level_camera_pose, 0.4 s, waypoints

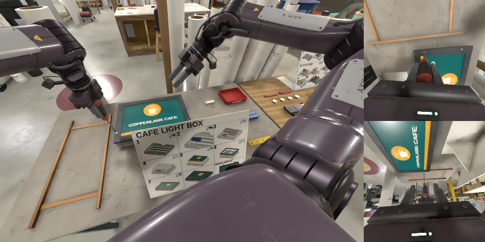R -32 275 438, -67 71 -23, 32 0 -95, 47. L -335 365 347, 0 100 0, -7 0 100, 29. Base. Head -32 50. Camera 1462, 0 77 63, 100 0 0
R492569360433571477532500405047 L416591337500600500493500600029 B500500500 E500500

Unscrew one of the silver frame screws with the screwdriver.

R492569359433571477532500405047 L416591337500600500569500572000
